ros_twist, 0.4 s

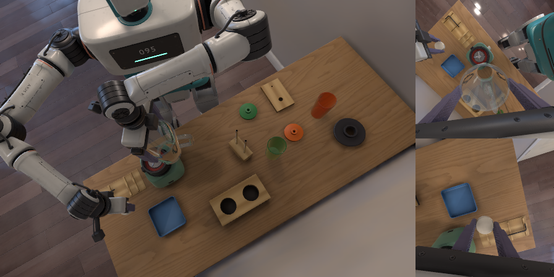R 532 -250 167, 0 0 -100, -15 -99 0, 44. L 384 -41 382, -1 0 -100, -96 29 1, 118. Base. Camera 657 135 1067, -32 -4 -95, 22 97 -11

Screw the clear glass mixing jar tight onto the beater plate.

right_twist: {linear: {x: 0.000, y: 0.000, z: 0.000}, angular: {x: 0.00, y: 0.00, z: 0.00}}
right_gripper: {position: 0.035}
left_twist: {linear: {x: -0.010, y: -0.168, z: -0.032}, angular: {x: -0.01, y: -0.01, z: -0.33}}
left_gripper: {position: 0.108}
cmd_vel: {linear: {x: 0.000, y: 0.000}, angular: {z: 0.000}}
